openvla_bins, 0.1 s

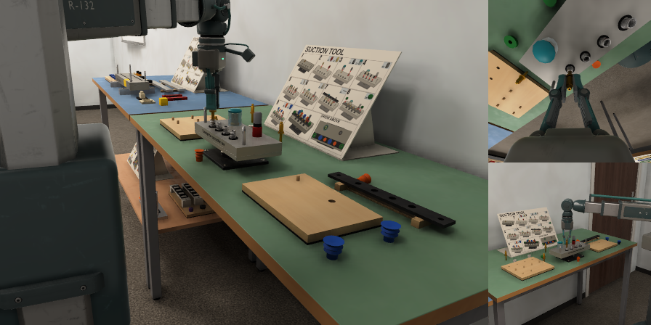R -79 -150 1005, -1 95 32, -24 30 -92, 11. Base. Camera 1109, 2 -95 -32

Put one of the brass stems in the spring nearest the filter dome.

128 132 129 128 128 128 21 128 128 128
